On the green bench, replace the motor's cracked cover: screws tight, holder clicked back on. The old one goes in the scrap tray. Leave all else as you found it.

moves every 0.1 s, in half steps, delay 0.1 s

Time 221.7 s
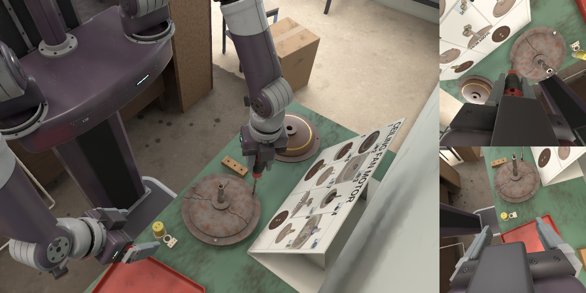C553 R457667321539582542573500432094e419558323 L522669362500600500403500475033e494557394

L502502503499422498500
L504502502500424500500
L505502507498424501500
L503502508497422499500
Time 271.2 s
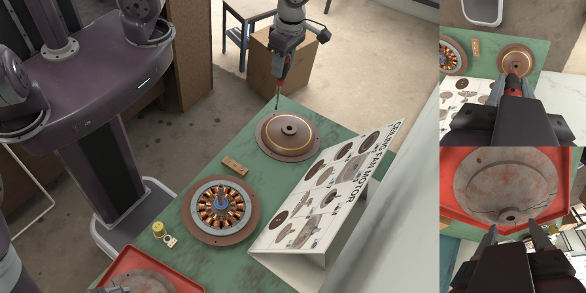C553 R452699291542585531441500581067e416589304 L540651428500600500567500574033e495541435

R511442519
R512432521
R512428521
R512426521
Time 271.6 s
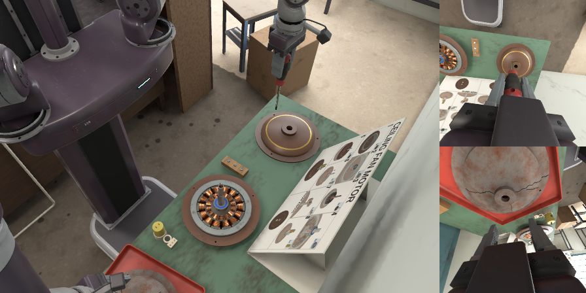C553 R454685295542585531441500581067e417576309 L541651428500600500567500574033e495541435

R512426521
R511434519
R507448517
R502466510
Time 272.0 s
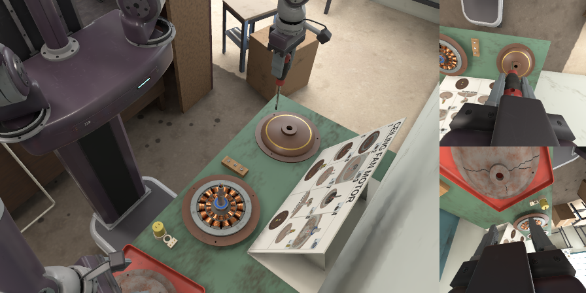C553 R457672299542585531441500581067e417565315 L541651428500600500567500574033e495541435

R501484504
hold
R498498501
hold
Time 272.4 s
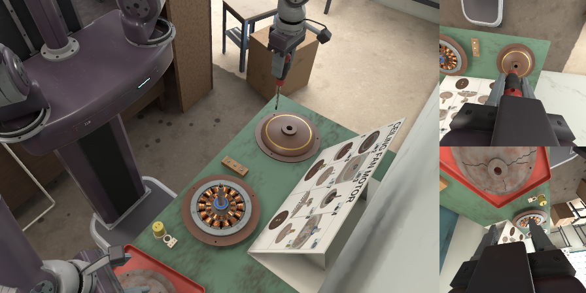C553 R457670299542585532441500581067e417563316 L541651428500600500567500574033e495541435

B500503500
B500513500
B500528500
B500542500
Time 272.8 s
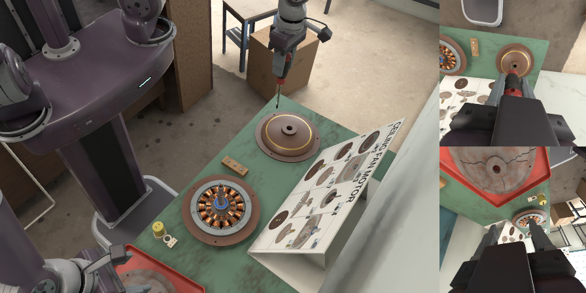C553 R459671302543584532441499581067e420563320 L543650431501600501567499574033e499541439

B500552500
B500558500
B500561500
B500559499
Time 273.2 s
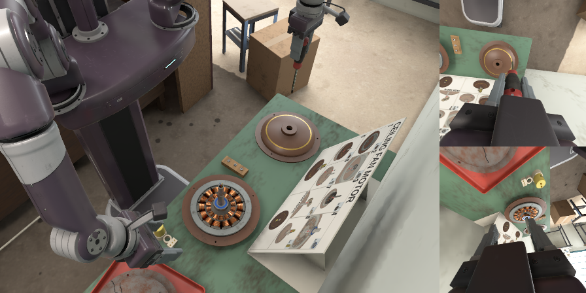C553 R476670323542585532441500581067e435563338 L559651452500600500567500574033e514541458

B500553499
B500544500
B500532500
B500517500
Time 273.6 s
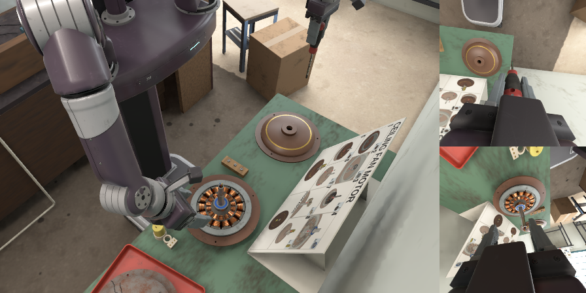C553 R488670338542585531441500581067e447563353 L572651467500600499567501574033e526541472

hold
hold
hold
hold
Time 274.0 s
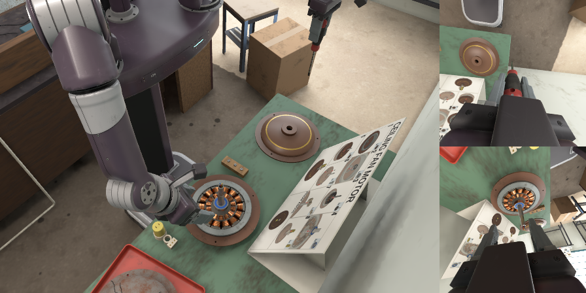C553 R487670337543585532441499581067e448563354 L571651466500600500567500574033e526541473

hold
hold
hold
hold
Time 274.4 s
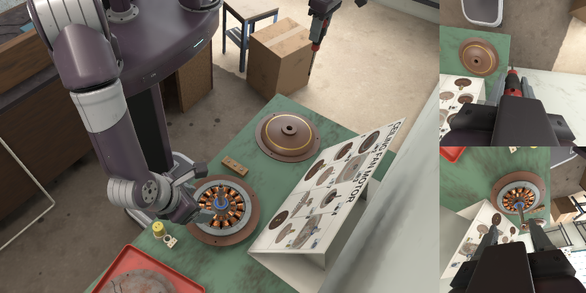C553 R488670338542585531441500581067e448563354 L572651467500600500567500574033e527541473

R498498501
R505496518
R515494539
R528490561
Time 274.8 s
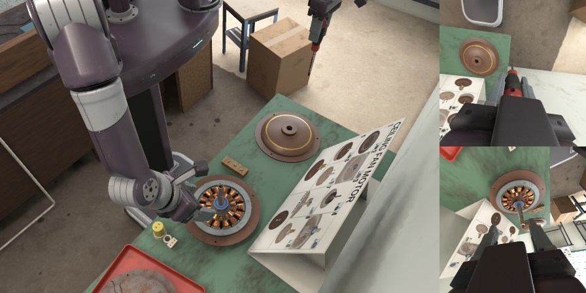C553 R490670342542585532441499581067e449562356 L572651467500600500567500574033e527541473

R538486576
R543486582
R545488583
R549496581
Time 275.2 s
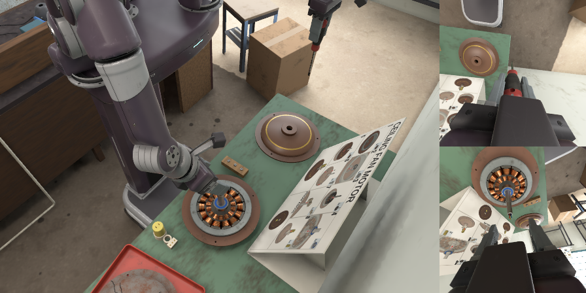C553 R499667358542585531441500581067e454558367 L572651467500600500567500574033e527541473

R552506578
R557514575
R561516574
R561516574
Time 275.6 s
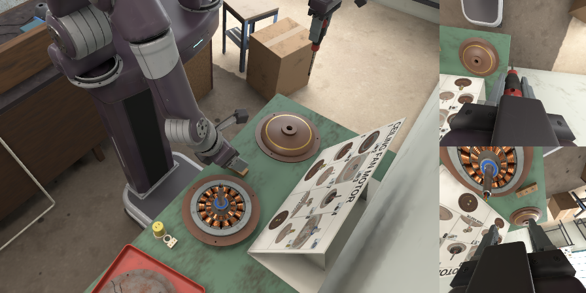C553 R511670374542585531441499581067e462559375 L572651467500600500567500574033e527541473

R559518574
R559518574
R559518574
R557518572
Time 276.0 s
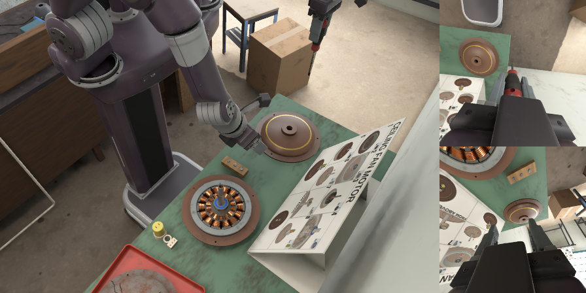C553 R524675390542585531441499581067e471564385 L572651467500600500567500574033e527541473

R558520569
R558522567
R560526565
R558534567
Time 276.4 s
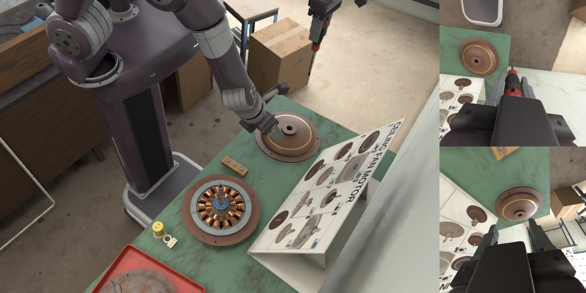C553 R537680404542585531441499581067e480570393 L572651467500600500567500574033e527541473

R557540565
R553544563
R550546558
R548552552
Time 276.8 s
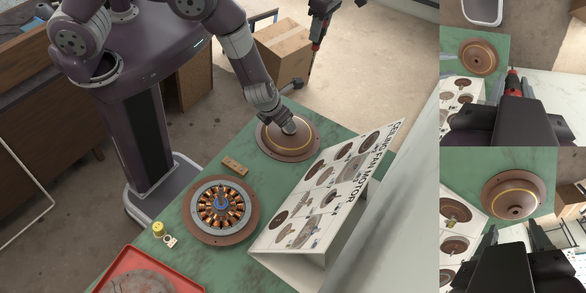C553 R549690418542585531441499581067e488581402 L572651467500600500567500574033e526541473

R545556547
R530552533
R514542517
R503522505
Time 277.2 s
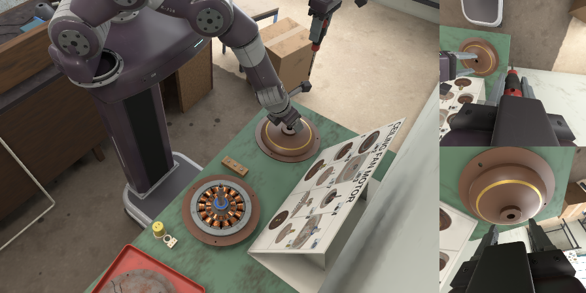C553 R556701425542585531441499581067e494593406 L572651467500600500567500574033e526541473

R500506500
hold
hold
R500504500500500500494
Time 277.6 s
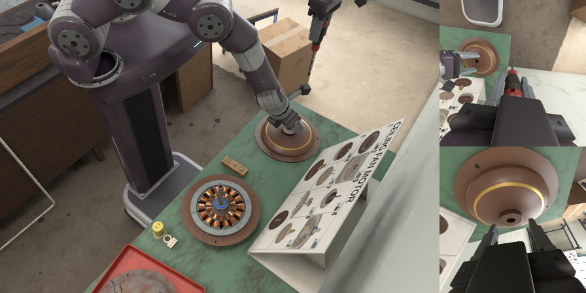C553 R556702425542585532441499581067e494595406 L572651467500600500567500574033e526541473

R502510499
R502512499
R500510500
R496508501
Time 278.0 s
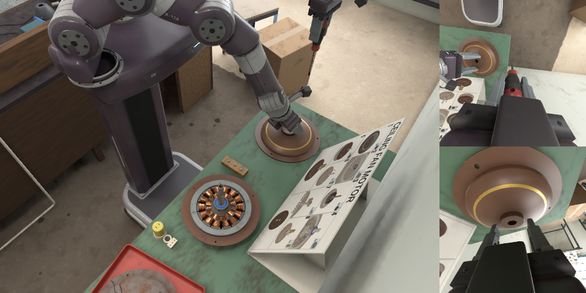C553 R557705425542585532441499581061e494597406 L572651467500600500567500574033e526541473

R494504499
hold
R497498499
R497498499500500500460
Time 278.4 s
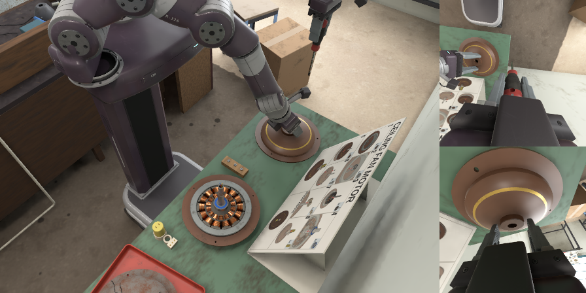C553 R556706425542585532441499581061e494598406 L572651467500600500567500574033e526541473

R497498499500500500460
R497498499500500500460
R497498499499500498490
R497498499499500498490
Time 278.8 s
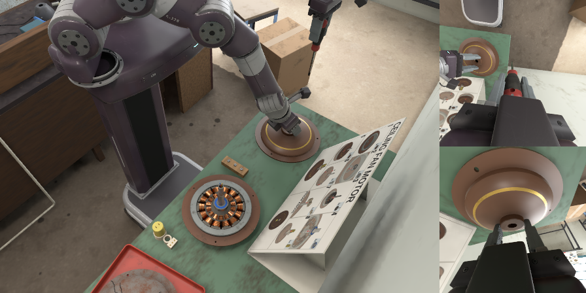C553 R556706425542585531441499581048e494598406 L572651467500600500567500574033e526541473

R498498501500500500490
hold
hold
R497498499
hold
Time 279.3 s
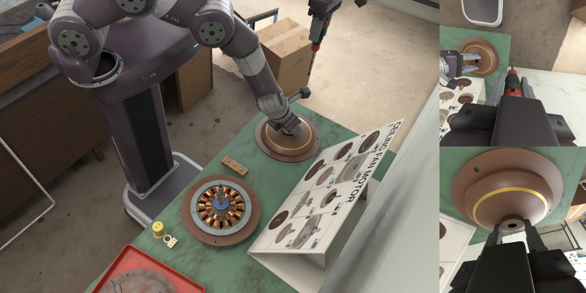C553 R556706425542585531441499581048e494598406 L572651467500600500567500574033e526541473

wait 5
R497496499
R497492499
R497482499
R497472499
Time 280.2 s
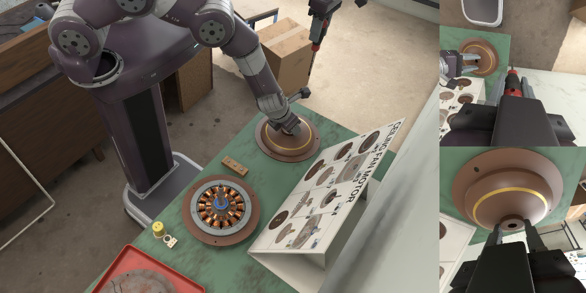C553 R556705425542585531441499581048e494597406 L572651467500600500567500574033e526541473

R495466496501498497500
R494458495501496497500
R493444493500496500500
R490432490500494500500
